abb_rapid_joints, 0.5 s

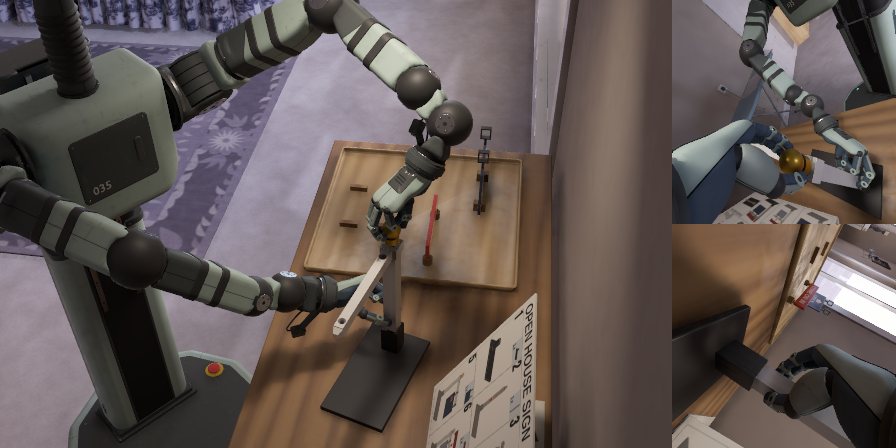R joints 81 -21 40 63 -19 24 -142, 503 278 835, 84 34 -42, -37 93 0, 19, tips 13 23 104, 20 55 106, 5 55 106, -9 36 47. L joints 135 36 21 77 17 -74 -123, 509 278 1046, -1 -1 -100, 21 98 -1, 30, tips 14 -18 104, 20 -60 105, 5 -60 105, -8 -35 48. Torso joints 737. Base. Camera 1237 -424 1918, -59 48 -65, 66 75 -5
T_ROB_R: MoveAbsJ [80.9,-20.6,40.2,62.5,-18.8,23.8,-141.7], vmax, fine, tool0;
T_ROB_R: g_MoveTo 18.9;
T_ROB_R: Set_thumb [12.7,23.3,104.3];
T_ROB_R: Set_index [19.7,54.8,105.7];
T_ROB_R: Set_middle [5.1,54.8,105.7];
T_ROB_R: Set_ring [-8.6,36.3,47.1];
T_ROB_L: MoveAbsJ [135.1,35.8,21.0,76.7,16.7,-74.1,-122.7], vmax, fine, tool0;
T_ROB_L: g_MoveTo 29.5;
T_ROB_L: Set_thumb [13.8,-17.6,104.2];
T_ROB_L: Set_index [20.0,-59.8,104.9];
T_ROB_L: Set_middle [4.8,-59.6,105.4];
T_ROB_L: Set_ring [-8.4,-34.9,47.9];
Set_torso [737.5];
Set_base [0.0,0.0,0.0];

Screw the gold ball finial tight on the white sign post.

T_ROB_R: MoveAbsJ [80.7,-20.5,40.0,62.4,-19.1,23.7,-141.8], vmax, fine, tool0;
T_ROB_R: g_MoveTo 3.9;
T_ROB_R: Set_thumb [14.3,39.3,99.3];
T_ROB_R: Set_index [19.1,45.1,102.7];
T_ROB_R: Set_middle [4.4,45.4,102.3];
T_ROB_R: Set_ring [-8.6,36.4,47.1];
T_ROB_L: MoveAbsJ [147.3,55.6,32.7,105.5,36.7,-21.9,-75.1], vmax, fine, tool0;
T_ROB_L: g_MoveTo 37.2;
T_ROB_L: Set_thumb [12.7,-13.9,104.2];
T_ROB_L: Set_index [19.4,-64.4,104.8];
T_ROB_L: Set_middle [4.8,-63.9,105.4];
T_ROB_L: Set_ring [-8.4,-33.9,52.9];
Set_torso [738.7];
Set_base [0.0,-0.1,0.0];
